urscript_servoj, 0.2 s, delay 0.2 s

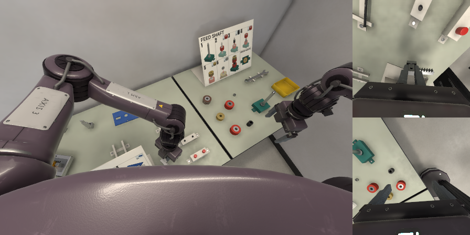R joints 121 89 -132 113 -79 -4 -156, 359 -423 193, 0 0 -100, -100 0 0, 110. L joints 81 9 -118 108 -71 -7 -33, 268 42 77, -15 14 -98, -66 -75 -1, 16. Torso joints 852. Base. Camera 120 -4 725, 48 0 -88, -1 -100 0
servoj([2.1098, 1.5476, -2.3074, 1.9792, -1.3825, -0.0678, -2.7167]) # right
rq_move(0) # right
servoj([1.4210, 0.1602, -2.0623, 1.8818, -1.2391, -0.1261, -0.5724]) # left
rq_move(218) # left
set_torso([0.852])
set_base([0.000, 0.000, 0.0000])

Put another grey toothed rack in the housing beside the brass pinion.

servoj([2.1125, 1.5503, -2.3050, 1.9839, -1.3877, -0.0686, -2.7142]) # right
servoj([1.5244, 0.3641, -2.0898, 1.8454, -1.2059, -0.0344, -0.7480]) # left
rq_move(255) # left
set_torso([0.851])
set_base([0.000, 0.000, -0.0002])
